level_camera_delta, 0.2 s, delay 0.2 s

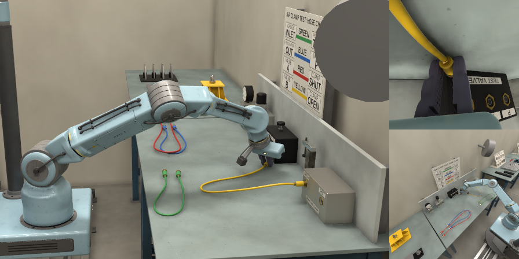R 248 644 1725, 29 88 38, -80 1 60, 14. Base. Camera 1519, 1 30 96, 100 -2 0

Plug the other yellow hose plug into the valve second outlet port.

R498471498500502500486 B500500500
